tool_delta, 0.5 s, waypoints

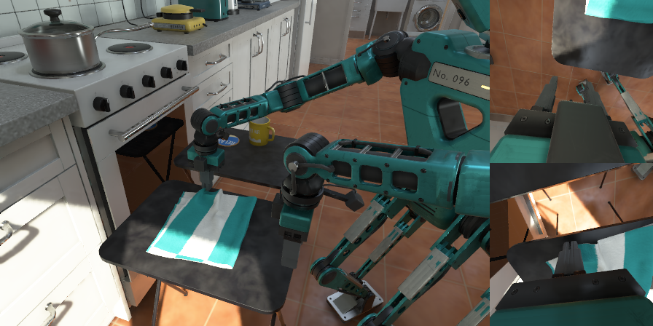R -106 554 753, -3 100 1, 93 3 -36, 2. L 99 455 415, -1 100 0, 33 0 94, 52. Camera 1160, 1 53 85, 100 -1 0

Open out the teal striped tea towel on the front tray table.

R486569405528501507498 L500500500
